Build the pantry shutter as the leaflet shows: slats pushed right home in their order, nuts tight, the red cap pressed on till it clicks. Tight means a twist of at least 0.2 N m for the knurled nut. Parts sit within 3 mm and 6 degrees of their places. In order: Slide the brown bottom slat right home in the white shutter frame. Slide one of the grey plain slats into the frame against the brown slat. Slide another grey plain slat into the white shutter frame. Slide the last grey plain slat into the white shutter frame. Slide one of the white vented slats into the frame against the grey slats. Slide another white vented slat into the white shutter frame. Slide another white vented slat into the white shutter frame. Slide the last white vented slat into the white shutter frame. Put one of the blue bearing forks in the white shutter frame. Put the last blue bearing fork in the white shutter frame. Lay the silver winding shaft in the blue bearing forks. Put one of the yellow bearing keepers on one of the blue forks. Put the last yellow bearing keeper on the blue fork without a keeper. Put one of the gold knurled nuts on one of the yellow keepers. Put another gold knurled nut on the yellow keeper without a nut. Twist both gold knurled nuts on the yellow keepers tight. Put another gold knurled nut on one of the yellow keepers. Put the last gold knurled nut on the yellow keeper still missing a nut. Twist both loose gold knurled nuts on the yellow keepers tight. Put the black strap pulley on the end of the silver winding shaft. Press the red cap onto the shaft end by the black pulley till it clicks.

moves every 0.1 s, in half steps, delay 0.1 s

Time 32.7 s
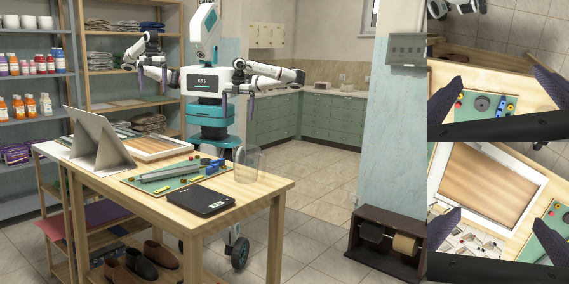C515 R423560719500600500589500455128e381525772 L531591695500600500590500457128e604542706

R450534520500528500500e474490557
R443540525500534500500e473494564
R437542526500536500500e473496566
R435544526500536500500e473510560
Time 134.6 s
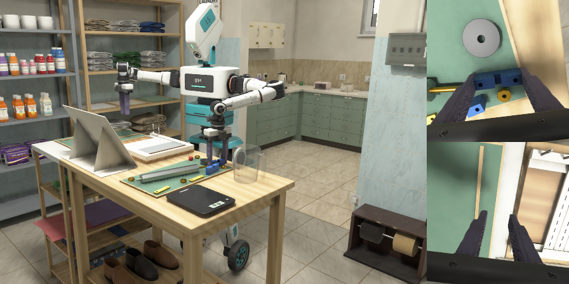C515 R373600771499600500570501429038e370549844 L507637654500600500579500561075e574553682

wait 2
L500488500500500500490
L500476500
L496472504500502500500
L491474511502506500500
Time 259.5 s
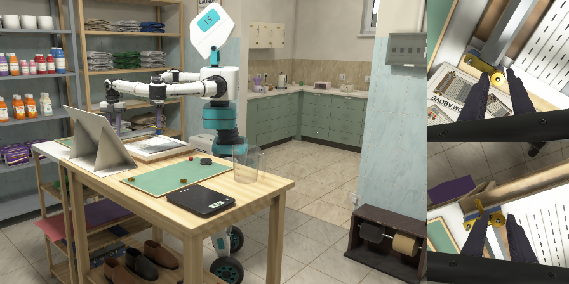C515 R421619769500600499540499408031e435552843 L370619719500600500600500500031e435555681

R500500500500424502500 L500500500500424500500
R500500500500454500500 L500500500500456500500
R500500500500496500500 L500500500500496500500
R500500500500534500500 L500500500500534500500
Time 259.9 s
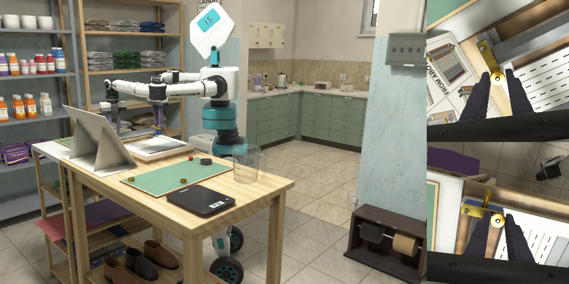C515 R421619769500600499577500437025e435552843 L370619719500600499589500546024e435556681

R500500500500570500500 L500502500500572500500e502492496
R500500500500596500500 L500502500500598500500
R500500500500606500500 L500502500500608500500
R500500500500608500500 L500502500500608500490
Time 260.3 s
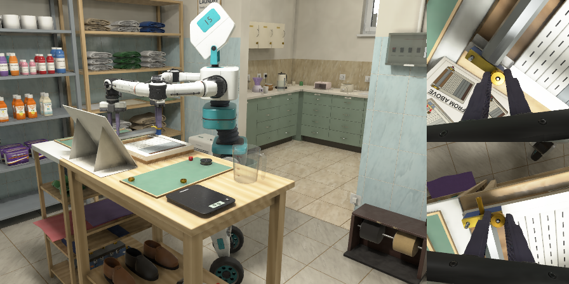C515 R421619769499600500531500405025e435552843 L370619719500600500599500489023e435555681

R500500500500608500500 L500502500500610500500
R500500500500608498500 L500502500500610500500e500496498
R500500500500608498500 L500502500500610500500
R500500502500610500500 L500502502500610500500
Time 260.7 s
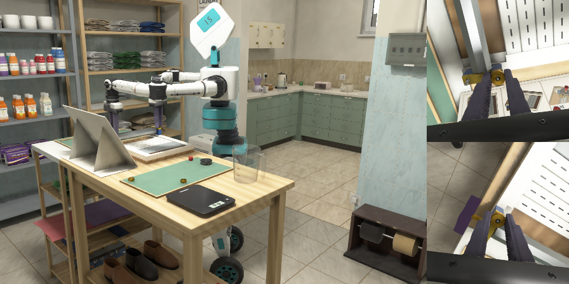C515 R421619769500600500443500418025e435552843 L370619719499600500551500414023e435555681

R500500502500610500500 L500502502500610500500
R500500502500608500500 L500502502500610498500e498496502
R500500502500608500500 L500502502500610498500
R500500502500608500500 L500502502500610500500
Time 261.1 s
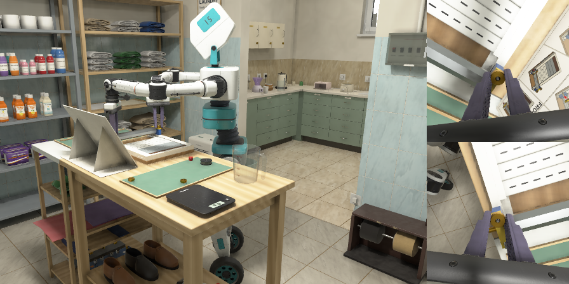C515 R421619769500600500403500476025e435551843 L370619719500600500481500402023e435555681

R500500502500608500500 L500502502500610500500
R500500502500608500500 L500502502500610500500e498498500
R500500502500608500500 L500502502500610500500
R500500502500608498500 L500502502500610500500
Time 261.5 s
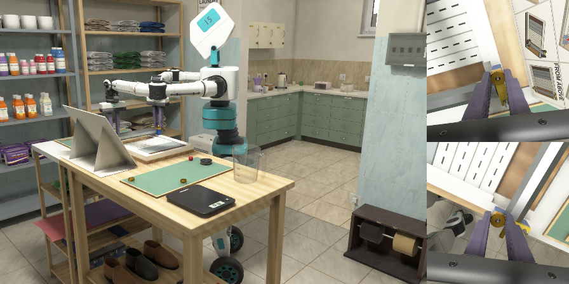C515 R421619769500600500416500555025e435551843 L370619718500600500415500448023e435555681

R502500502500610498500 L500502502500610500500
R502500502500610500500 L500502502500612500500e500496498
R500500500500608500500 L502500500500614500490
R498500500500604500500 L500500500500606500490
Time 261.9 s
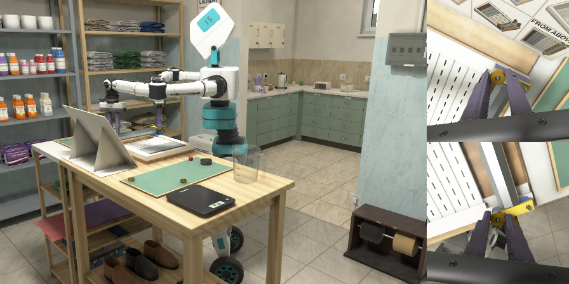C515 R422619769500600500483500599025e435550843 L370619719500600500404500528026e435555681

R498500500500580500500 L500500500500580500500
R498500502502550500500 L500500500500550500500
R500500502500524500500 L500500500500526500500
R500500502500508500500
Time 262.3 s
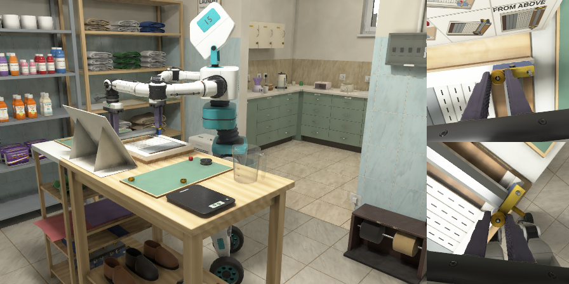C515 R421619769500600500533500594025e435549843 L370619719500600500430500572025e435555681

hold
R500500500500500500490
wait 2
R500500500500530500500e500490498 L500500500500542500500
R500500500500554500500 L500500500500578500500
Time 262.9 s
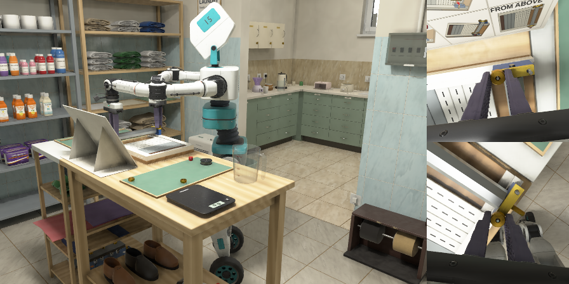C515 R421619769500600500537500593025e435549843 L370619719500600500434500575025e435555681

R500500500500540500500 L500500500500558500500
L500500500500522500500
hold
hold
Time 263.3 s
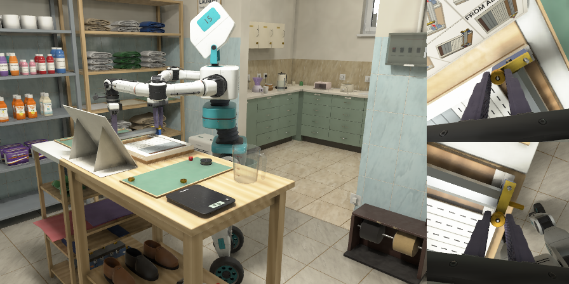C515 R421619769500600500557500582025e436548843 L370619719500600500464500593024e435555681

R500494502500544498500 L500496500500528500500
R500494502500580498500 L500496500500552500500
R500496502500558500500 L500496500500538500500
R502498500502520500500
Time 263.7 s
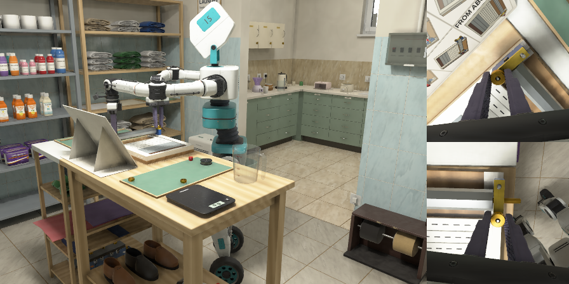C515 R421619769501600499582500557024e436548843 L370619719500600500486500599024e435555681

L500496502500504500500
R502498500500502500500
hold
hold
R502498500500544500500 L500496500500530500500
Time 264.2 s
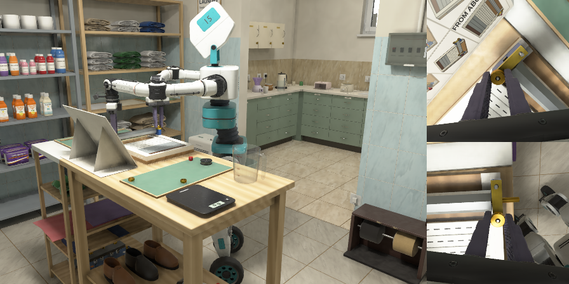C515 R421619769500600500584500554024e436547843 L370619719501600500488500599024e435555681

R502498500500578500500 L500496500500554500500
R500498500500558500490 L500498502500540502500
R500498502500522500490 L502498502500516502500
R500498502500506500490 L502498502500504500500
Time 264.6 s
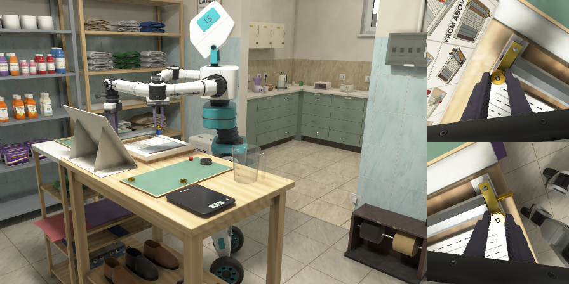C515 R421618769500600500598500521026e436547843 L370619719500600500513500599025e435555681

R500498502500502500490
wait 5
R500498500500500500514 L502498502500500500514
R500498500500500500509 L502498502500500500509
hold
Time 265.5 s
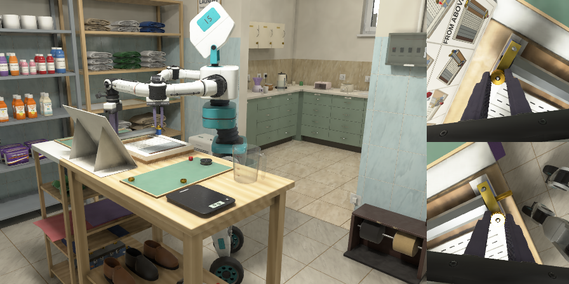C515 R421618769500600500598500519025e436547843 L370619719500600500515501599025e435555681

hold
R502500502
L500500498
R500494500 L500494498
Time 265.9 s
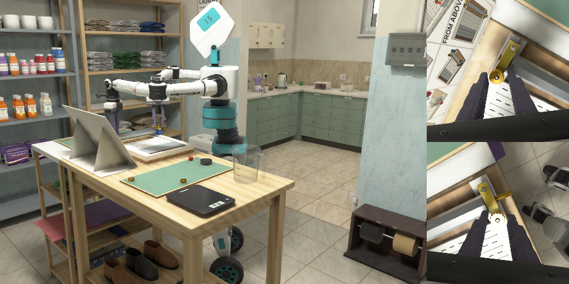C515 R421618769500600500598500519034e436547843 L370618719500600500515500599034e435555681

R500482500 L500480498
R500474502500496500500 L504468496500496500500
R501478506500492500500 L513462486500490500500
R504480514500484500500 L527462469500482500500e520478465
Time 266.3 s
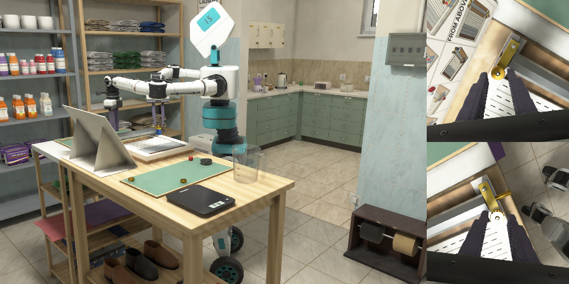C515 R421614769500600500598500521034e436545843 L371613718500600500513500599034e435553681

R507480525500474500500 L544466448500474498500
R508478533500468500500 L559472433500470498500
R509480541500464500500 L566478424500468500500
R511482545502462500500 L569484421500466500504
